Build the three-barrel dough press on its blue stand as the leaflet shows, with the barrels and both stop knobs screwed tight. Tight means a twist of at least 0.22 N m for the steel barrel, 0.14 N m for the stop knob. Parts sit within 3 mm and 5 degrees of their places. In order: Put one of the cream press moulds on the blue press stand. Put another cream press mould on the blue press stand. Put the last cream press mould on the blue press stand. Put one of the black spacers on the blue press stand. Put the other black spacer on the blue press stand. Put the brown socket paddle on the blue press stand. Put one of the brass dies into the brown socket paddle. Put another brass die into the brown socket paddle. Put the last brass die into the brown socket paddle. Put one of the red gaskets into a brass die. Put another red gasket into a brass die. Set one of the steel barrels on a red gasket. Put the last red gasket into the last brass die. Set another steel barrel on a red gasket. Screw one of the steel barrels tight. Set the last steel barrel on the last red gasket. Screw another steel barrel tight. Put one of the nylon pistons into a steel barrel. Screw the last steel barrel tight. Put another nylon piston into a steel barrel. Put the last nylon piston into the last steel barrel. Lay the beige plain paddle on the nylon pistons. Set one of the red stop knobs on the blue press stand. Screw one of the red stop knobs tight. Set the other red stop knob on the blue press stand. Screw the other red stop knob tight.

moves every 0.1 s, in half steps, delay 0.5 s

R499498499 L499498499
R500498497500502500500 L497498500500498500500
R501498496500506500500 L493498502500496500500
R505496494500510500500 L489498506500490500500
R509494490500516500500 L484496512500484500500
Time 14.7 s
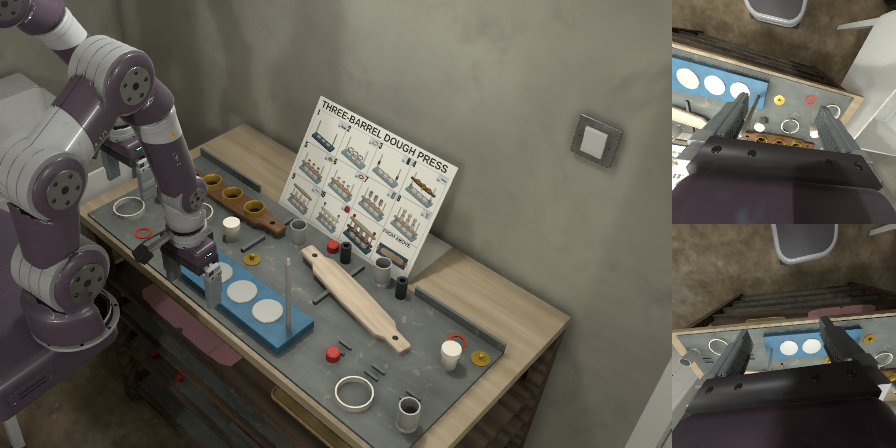C541 R439755491500600500422500562094e424632471 L399745554500600500422500562094e366632529

R513494485500522500500 L477494517500478500500
R519494482500528500500 L471494520500474500500
R521492479500532500500 L468494525500470500500
R523490477500534497500 L466492526501466501500
R523492477500534497500 L463492526501466501500
R521492479500534500500 L462492525501466499500
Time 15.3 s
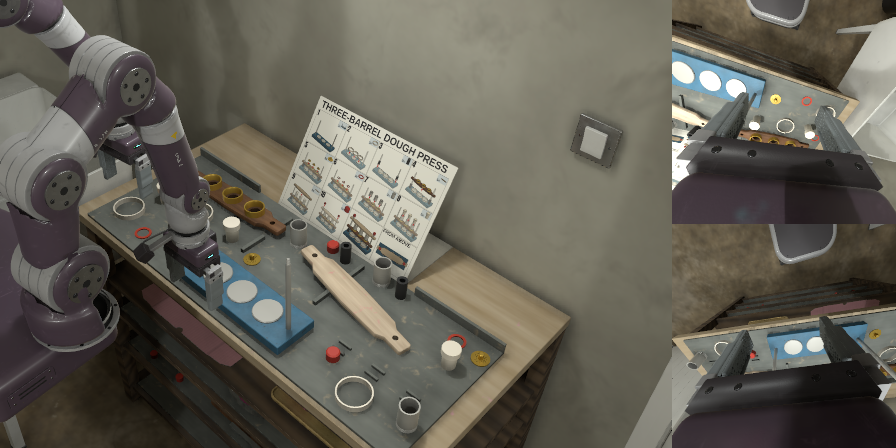C541 R441754489499600500428500570094e426632469 L396745556500600500416500555094e364631530

R523492480500536500500 L462492528500466500500
R524490479499536499500 L462492528501466501500
R523490477499534499500 L463494526501466501500
R523492477499534499500 L463492526500466500500
R523492477500534500500 L463492526500466500500
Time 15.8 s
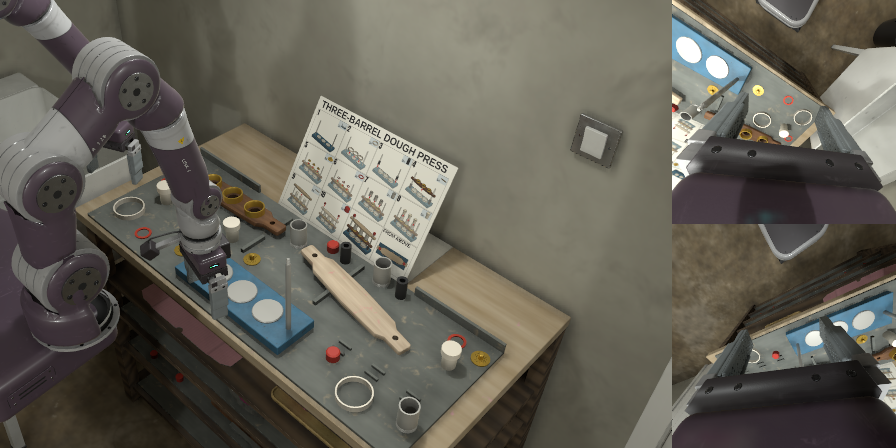C541 R446753484500600500450500587094e428631465 L388743563500600500405500530094e360630533

R523492477500534500500 L463492526501466501500
R523490477499536499500 L463492526501466501500
R523490477499536499500 L463492526501466501500
R523492477499534499500 L463492526501466501500
R523492477500534500500 L463492526500466500500
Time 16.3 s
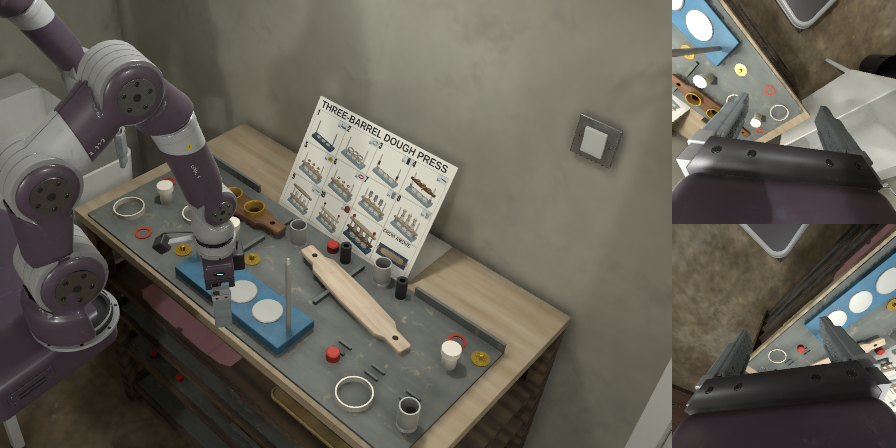C541 R453751479500600500482500598094e430630461 L378742570501600500400501498094e354629536

R523492477500534500500 L463492526500466500500
R524490479499534499500 L463492526501466501500
R524490479499536499500 L465494525501468501500
R523490477500536500500 L466494523500468500500
R521492479500534500500 L470494522500472500500
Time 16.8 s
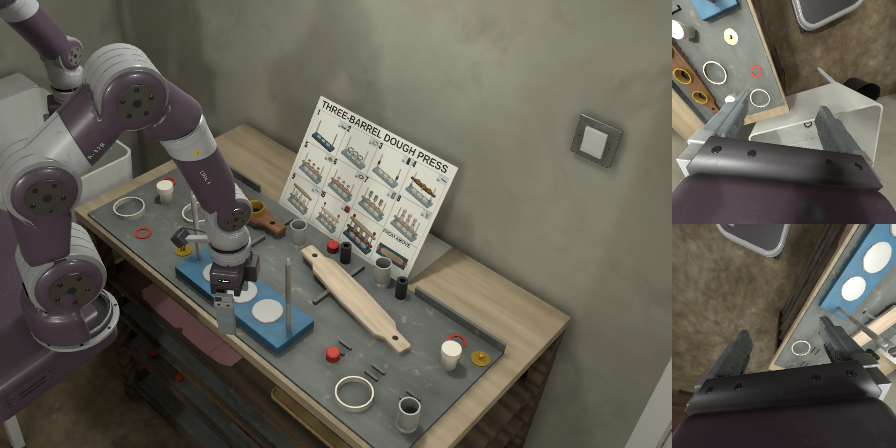C541 R460749473500600500515500599094e432629458 L369740578500600500406500466094e349629539

R523492480499532499500 L476494519501478501500
R522492482499528499500 L482496511501484501500
R515494484500524500500 L488496505500490500500
R511496488500518500500 L493498502500494500500
R507496493500510497500
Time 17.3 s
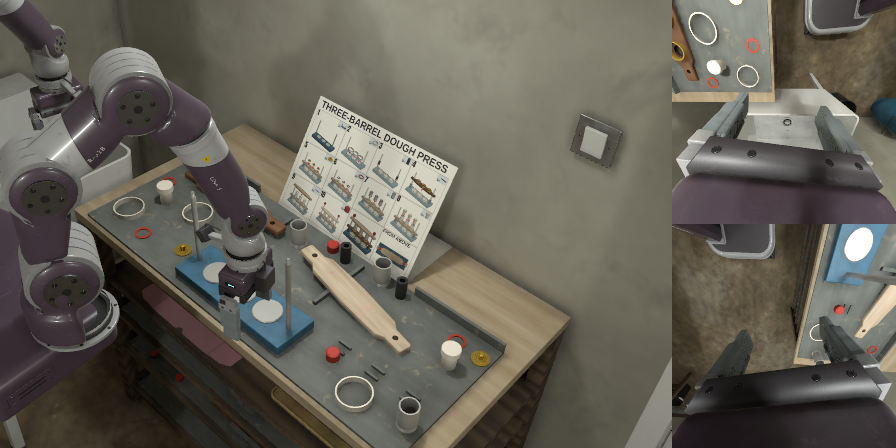C541 R467746467499600500550500587094e435629454 L358738586500600500423500436094e343629542

R502498494500504497500
R498498496500502500500 L499498499
hold
hold
hold
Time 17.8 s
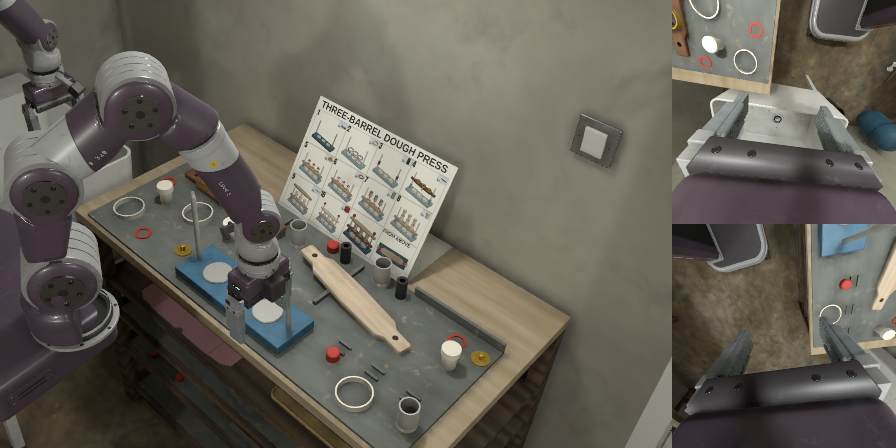C541 R472745463500600500568500573094e436629452 L355738589500600500431500427094e342630543

hold
hold
R497498497 L497496497
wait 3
B503498500
B512491500
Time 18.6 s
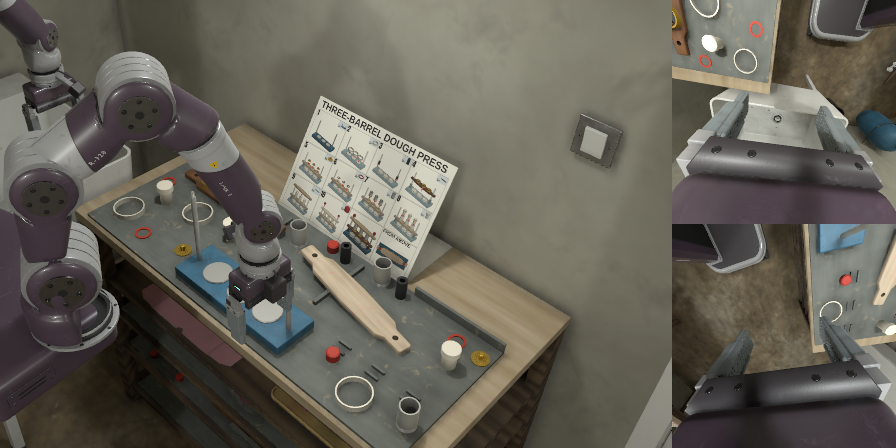C541 R472745463500600500569500572094e436629452 L355738589500600500431500428094e342630543

B524483500
B535475500
B543470499
B547467499
B548466499
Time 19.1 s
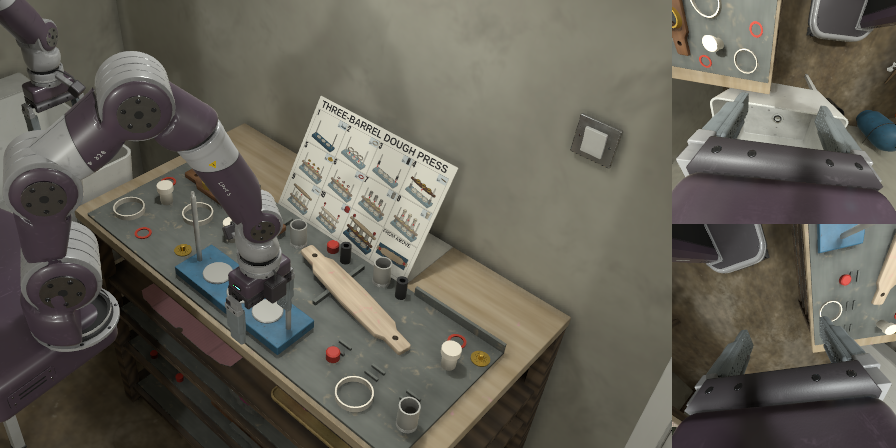C541 R472744463500600500569500572094e437629452 L355737589500600500431500428094e342629543

L494498498 B545468500
B539473500
B530479500
B519486499
B508494500
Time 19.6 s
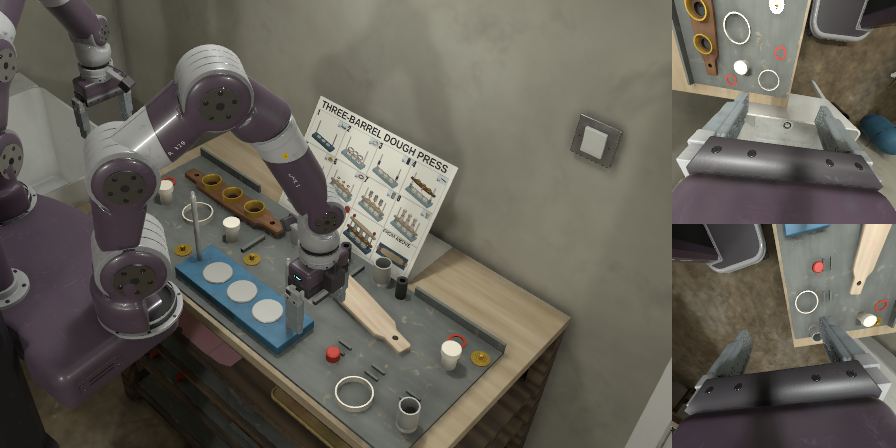C541 R499745470500600500569500572094e459629458 L382738596500600500431500428094e365629550

hold
hold
L497500500
hold
hold
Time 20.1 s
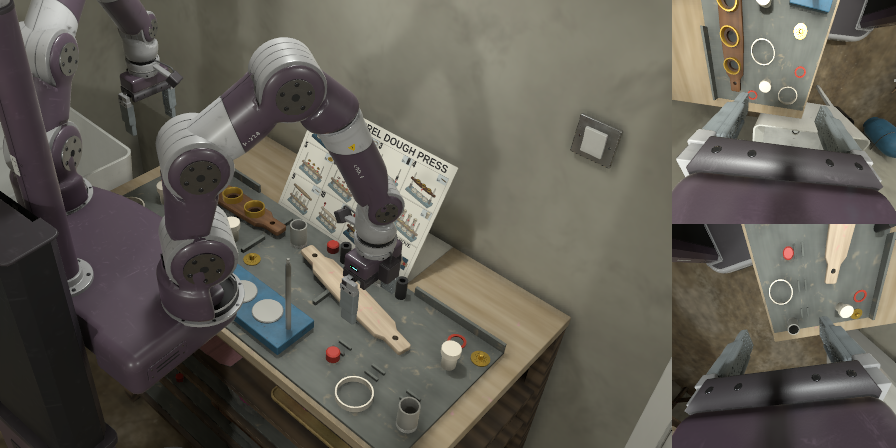C541 R519745476499600500569500572094e481628464 L402737602500600500431500428094e387629556

hold
hold
hold
hold
R498500499 L498500499
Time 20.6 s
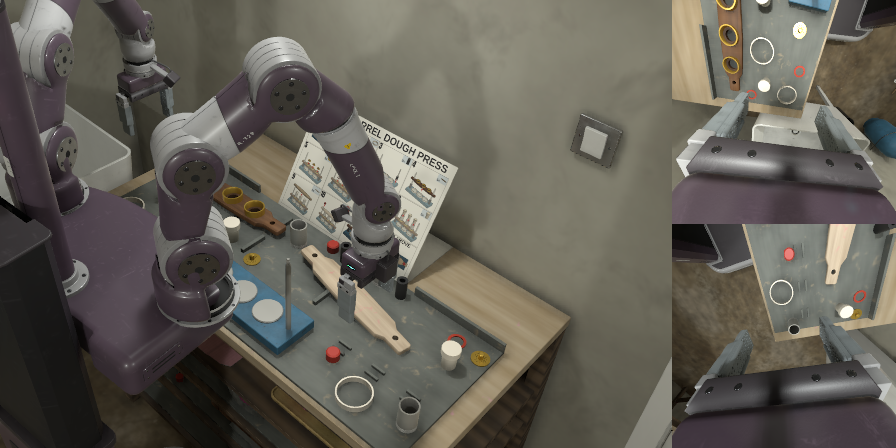C541 R518745476500600500569500572094e482629465 L401738602500600500431500428094e387630556

R500510500e500510500 L500510500e500512500
R500526500e500526500 L500524500e500526500
R498540499e502540501 L498538499e502538501
R498548499e506546502 L498548499e502544504
R498548499e506546502 L498550496e502546504
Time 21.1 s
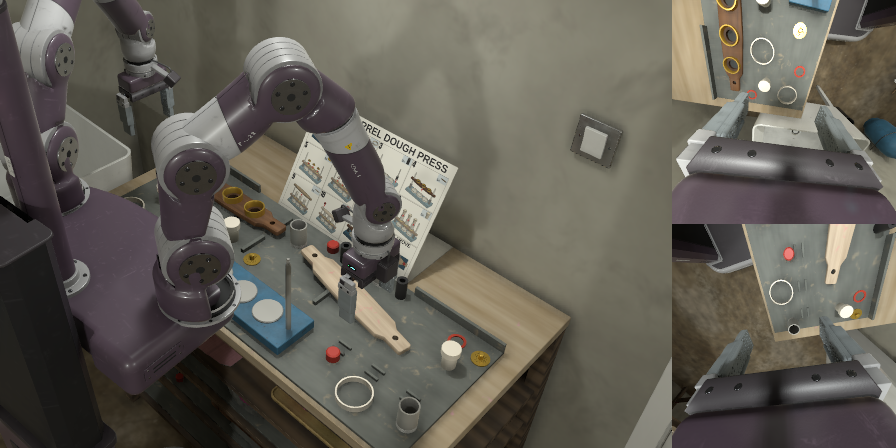C541 R517745476500600500569500572094e482629465 L401738602500600500431500428094e387629556

R498542499e500542500 L500544497e500542500
R498538496e498540499 L498538499e498540499
R498536496e498540499 L498536499e498540499
R498530499e494536498 L497530497e498536496
R498516499e491524498 L498516499e498524493
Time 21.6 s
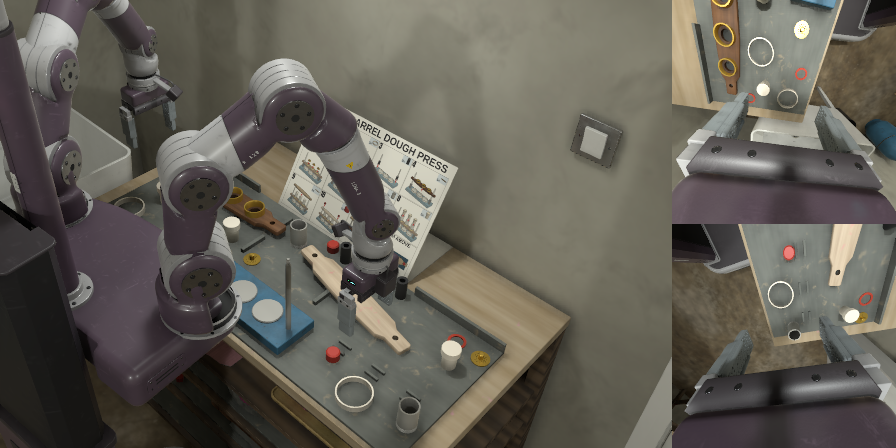C541 R517755476500600500569500572094e483637465 L401747602500600500431500428094e388637557

hold
hold
hold
hold
R498508499 L494504500
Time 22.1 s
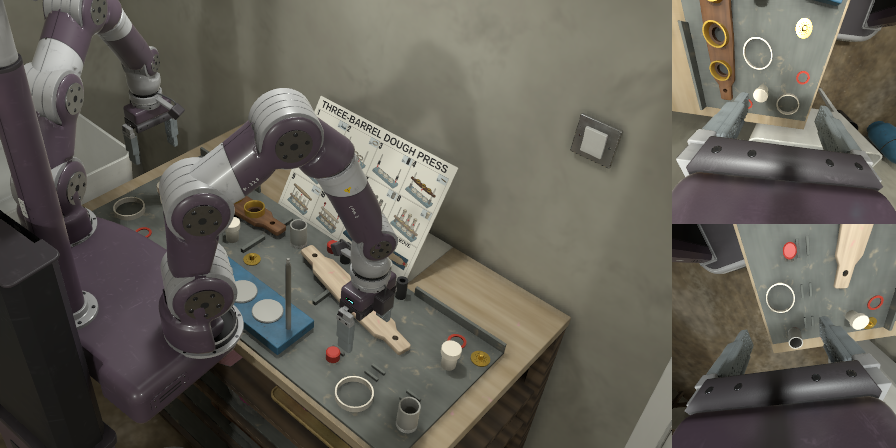C541 R517765476500600500569500572094e482648465 L401757602500600500431500428094e388648557

R496516499500500500497 L487510502
R494530498 L481520507
R493542496500500500496 L472532510500500500496
R491560495 L463544515
R490570496 L455550521
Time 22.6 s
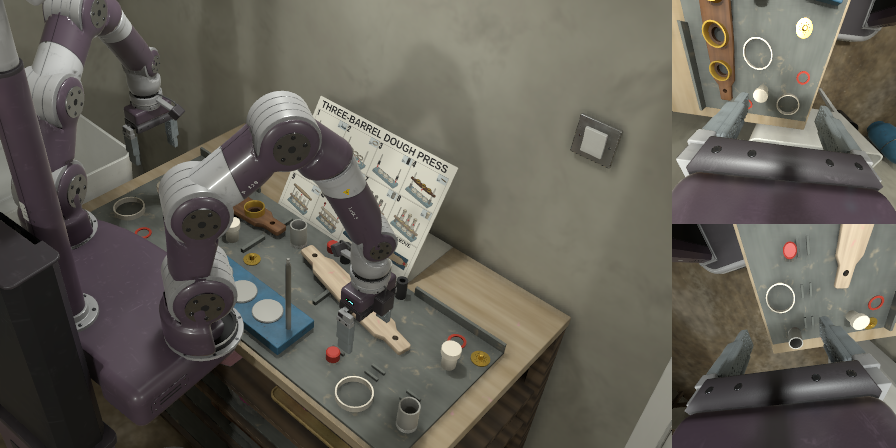C541 R518765476500600500569500572094e482649465 L401758602500600500431500428094e387649556

R491574498 L449558525
R493572496 L446562525502500501496
R494564498 L445562523
R497556497501500498503 L448560523
R497548497 L457558518
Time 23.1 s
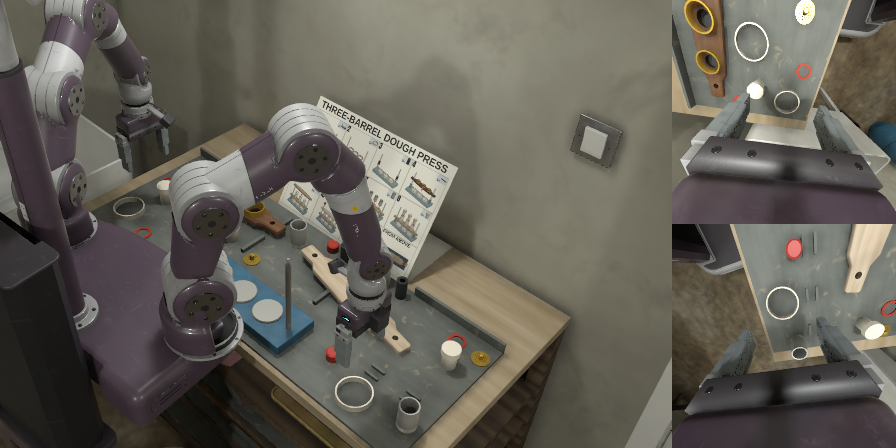C541 R516777475499600500569501572087e488655467 L393766605500600499431500428090e385654562

R497542497501498498496 L471556512
R498534499 L485554505
R500526497 L492552501503500500503
R500516497e502516501 L498546499e497522513
R498508499 L500538500500500500496
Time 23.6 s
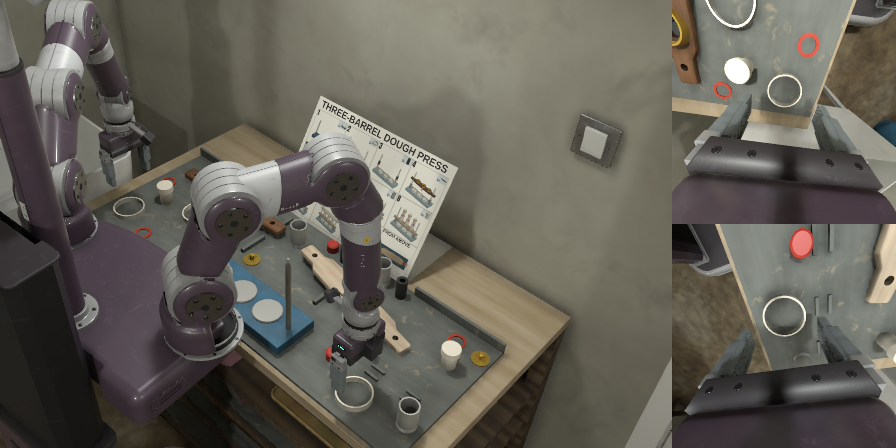C541 R515795475499600500569501572090e500669470 L380783612500600499431499428086e379666574

R498502499 L500530500500500500500
L498524499
L500516497
L500508497
hold
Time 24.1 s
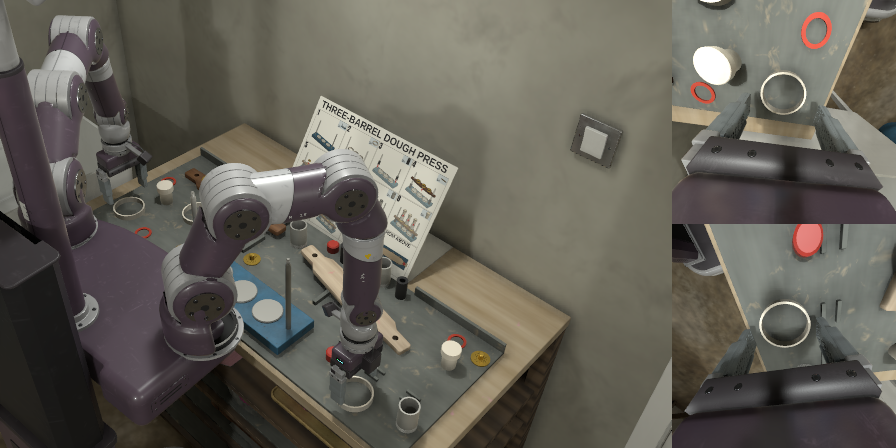C541 R515803475500600500569500573085e503677471 L377798613500600499431500428085e376679582

hold
hold
R498502499 L498502499
R500506497 L498506499
R501512498e500514500 L500512497e499504504
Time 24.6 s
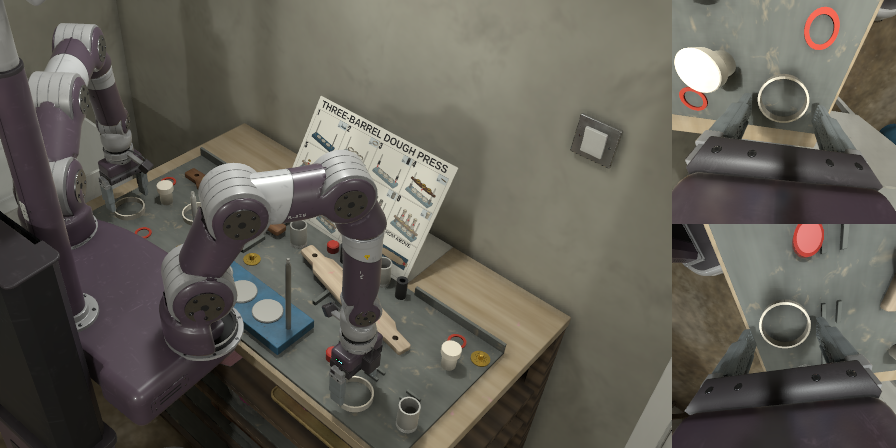C541 R515803475500600500569500573085e503677471 L377803613500600500431500428085e376682583

R500516497 L501516498
R500518497e500518500 L500518497e500510506
R500518497 L498518499
R498514499e499516502 L500516497e498510506
R498512499e496514502 L501512498e500506506
R501508498 L500508497
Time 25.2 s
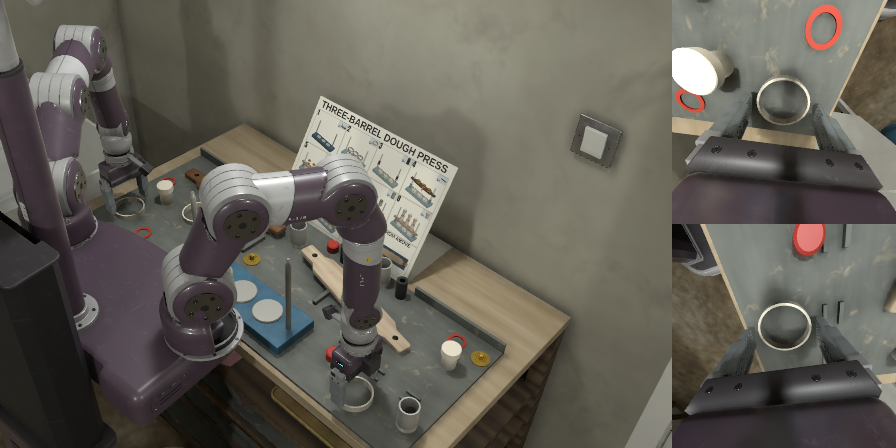C541 R515806475500600500569500573085e503680471 L377806613500600500431500428085e376684585

L498504499
R498500499
R498500499
hold
R500498497500502500487 L498498499500500500487
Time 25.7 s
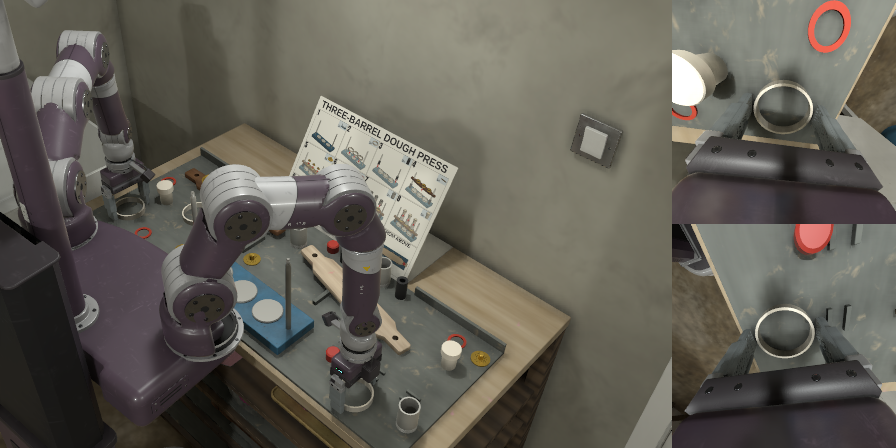C541 R515810475500600500569500573085e503683471 L377810613500600500431500428085e376687586

hold
R498500499500500500500
hold
hold
hold
hold
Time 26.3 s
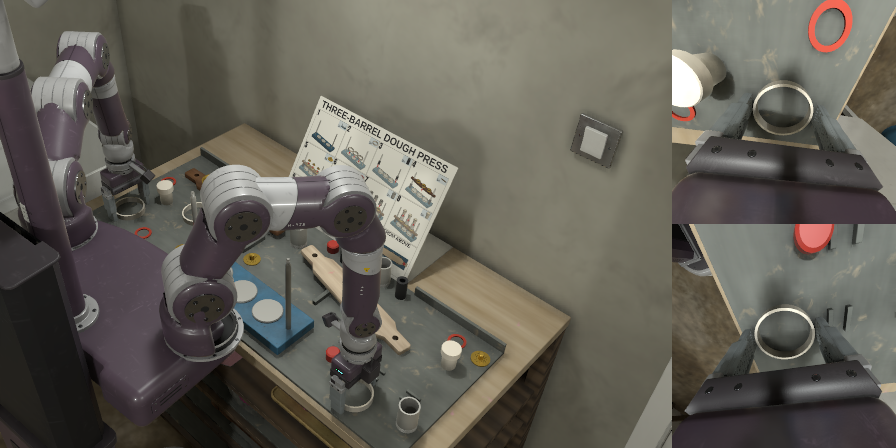C541 R515810475500600500569500572076e503684471 L377810613500600500431500428085e376688586

hold
R501500498
hold
hold
L501498498
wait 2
L498490499
L500480497
L503464497
L504450498
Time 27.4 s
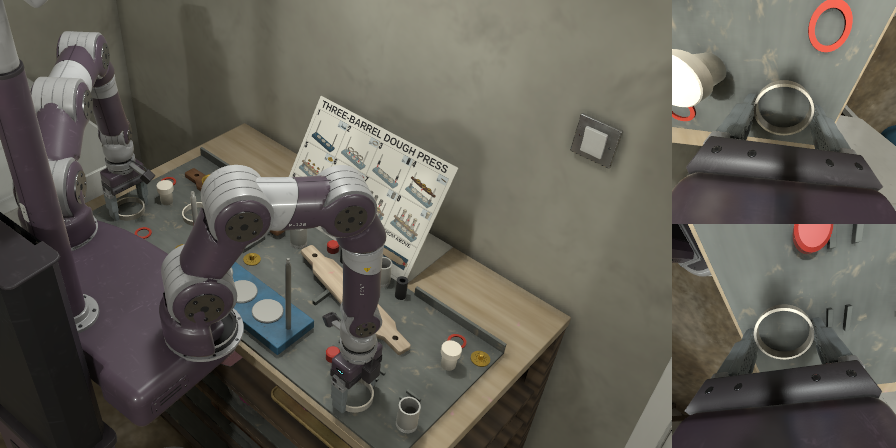C541 R515810475500600500569500572076e504684471 L377810613500600500431500428075e376688587

Re493502499 L510438498e499476492
L517432496
L532438491
L549452487
L569470486
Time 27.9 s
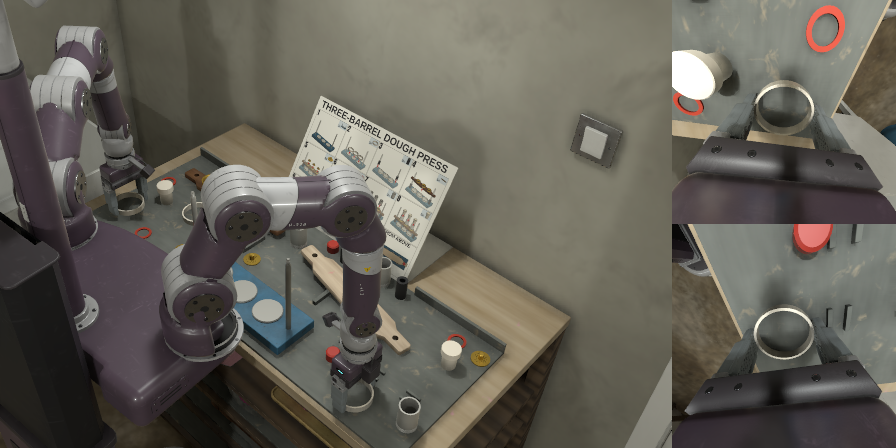C541 R515810475500600500569500572076e504684471 L377804613500600500431500428075e377684585

L582484482
L588492482
L589494480
L589496474
L586496469
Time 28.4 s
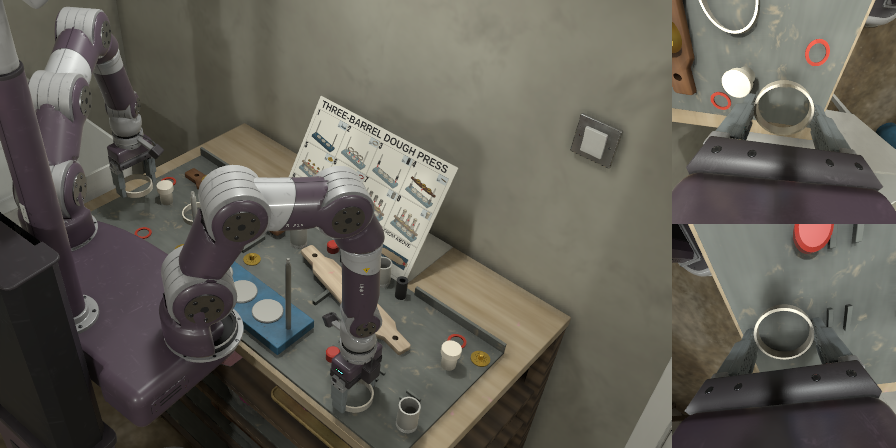C541 R515810475500600500569500572076e503684471 L386790611500600500431500428075e381672579

L582496461
L579498452
L574500446
L573500441
L571500440
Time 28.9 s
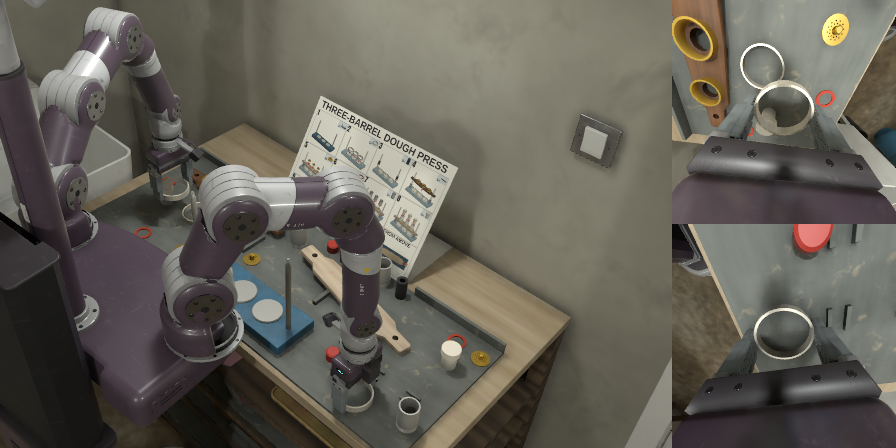C541 R515810475500600500569500572076e503684471 L410788606499600500431499428075e397670574

L571500440
L571500440
L571500440
L567500439
L560500441
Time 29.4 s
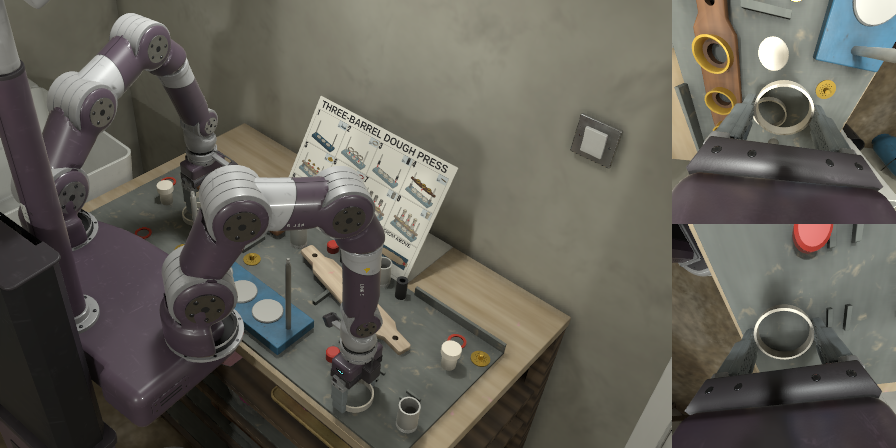C541 R515810475500600500569500572076e503684471 L431788593499600500431500428075e411669566

L543502442
L523506443
L499510446
L481512449
L470514452
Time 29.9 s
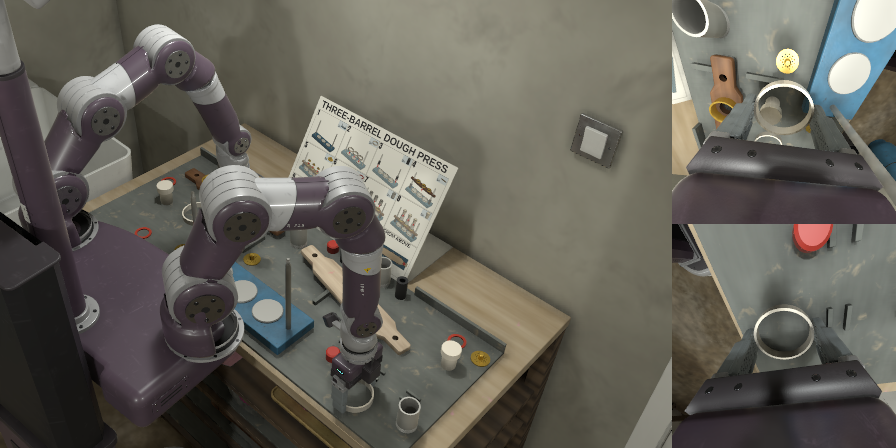C541 R515810475500600500569500572076e503684471 L452788575499600500431500428075e425670553

L463516457
L462516461
L465514467
L471512472
L474512475
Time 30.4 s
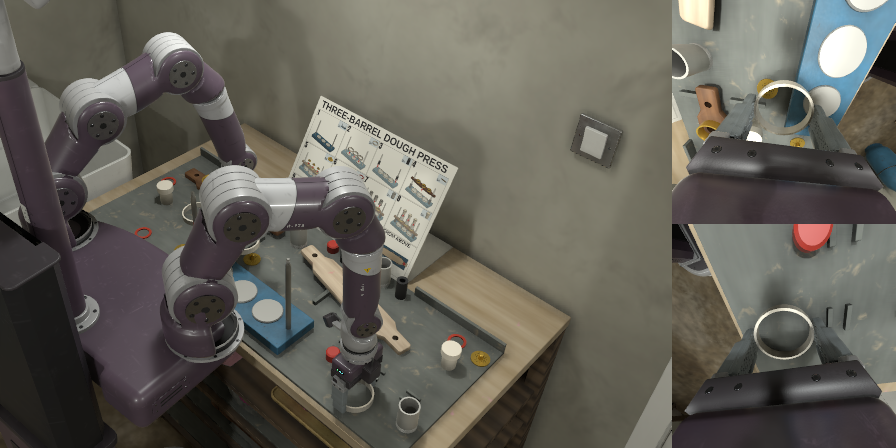C541 R515810475500600500569500572076e503684471 L453791562500600500431500428075e428670547

L478512483
L481512488
L487512497
L490512502
L492510503
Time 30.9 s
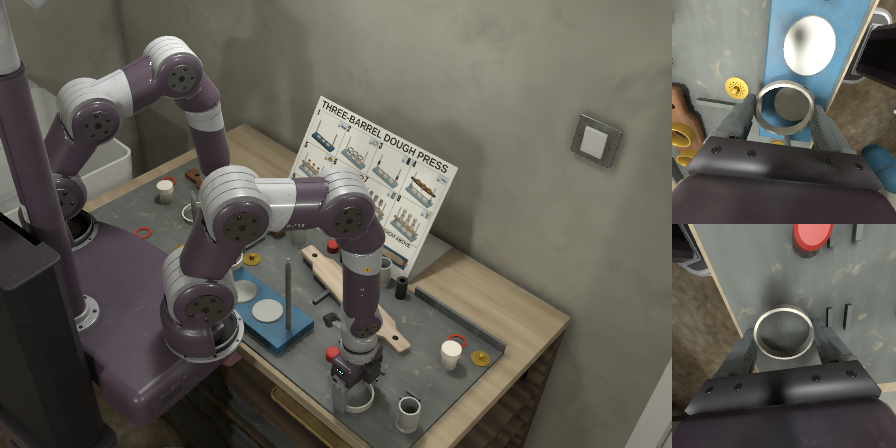C541 R515810475500600500569500572076e503684471 L444795552500600500431500428075e429670544

L494506500
L497502500
hold
hold
hold
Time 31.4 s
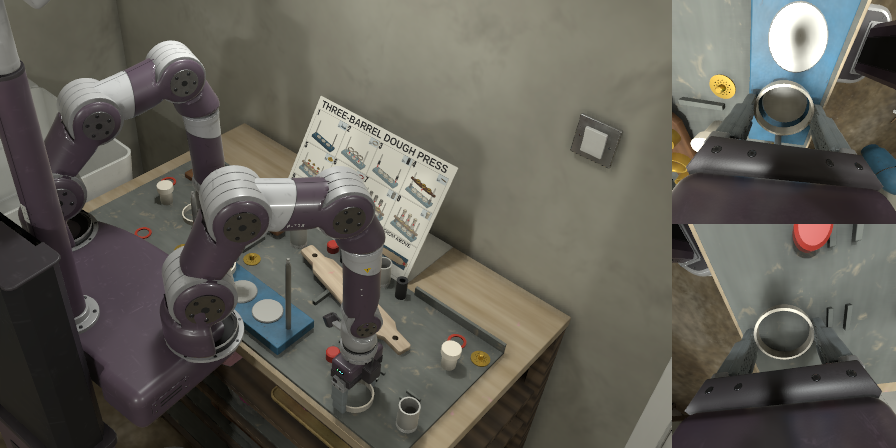C541 R515810475500600500569500572076e503684471 L441799551500600500431500428075e430672545

hold
L496500499
L496502499
L496506499
L497508497
L498508499
L497508500
L497508500
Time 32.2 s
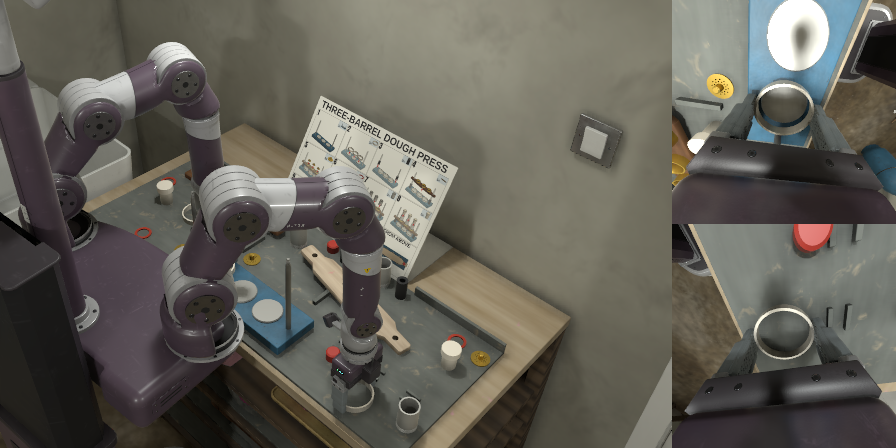C541 R515810475500600500569500572076e503684471 L440800551500600500431500428075e430673546

hold
L498502499
L498502499500500500514
L498500499500500500510
hold
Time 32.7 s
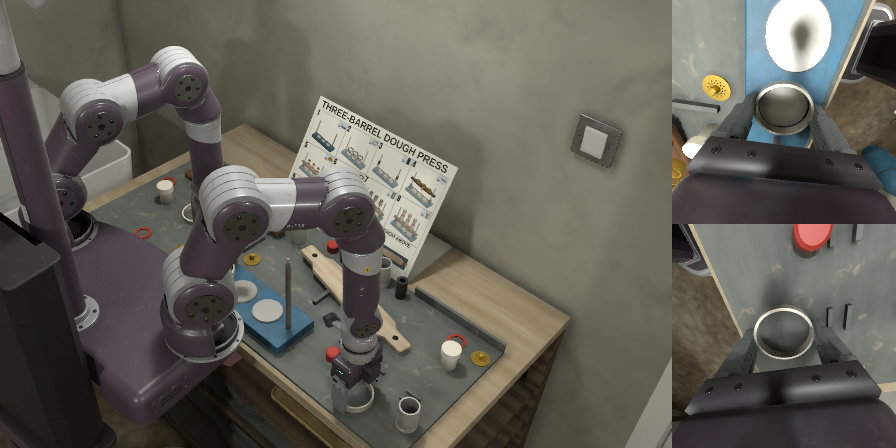C541 R515810475500600500569500572076e503684470 L440802551500600500431500428075e431676546

hold
hold
hold
hold
R498492499 L497492500
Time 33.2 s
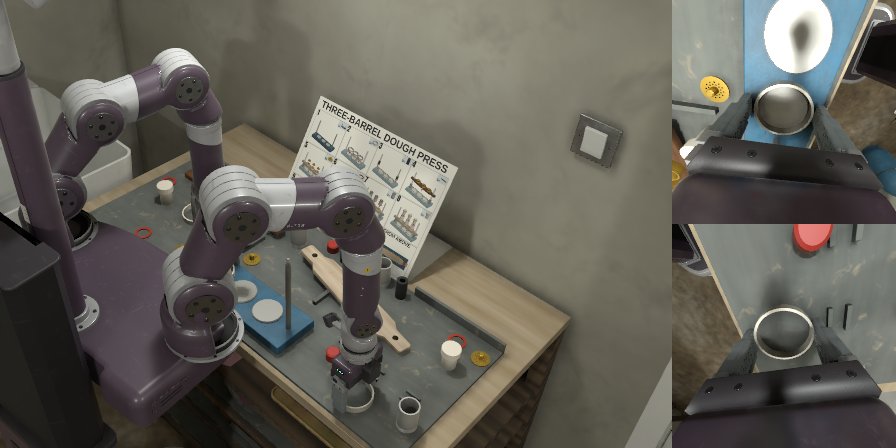C541 R515810475500600500569500572076e503684470 L440803551500600500431500428085e431676546

R498482499 L497482500
R498464499 L502466501
R497452503 L507456504
R498446514 L521452513
R501446530 L533456526
R503454548 L544470547
R504466565 L549484562
R506478578 L547494568
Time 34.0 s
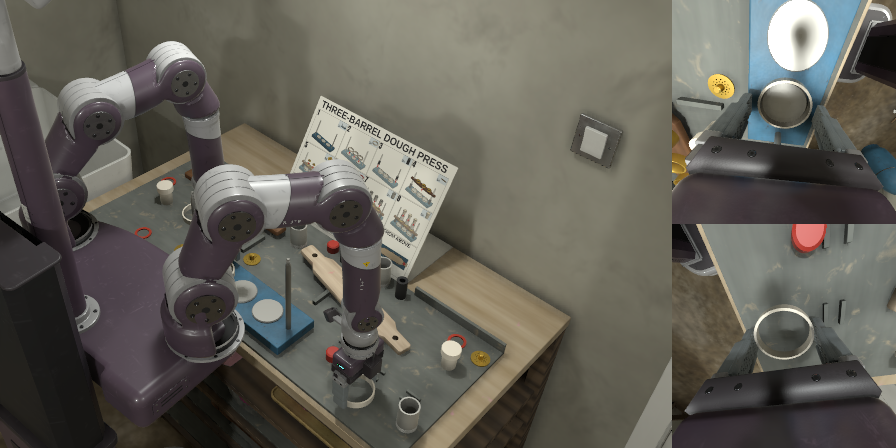C541 R515803475500600500569500572076e500678470 L441796552500600500431500428085e428671545

R505484585 L536496569
R504484586 L506498569
R503484585 L474498565
R494486583 L449498564
R483490580 L436500564
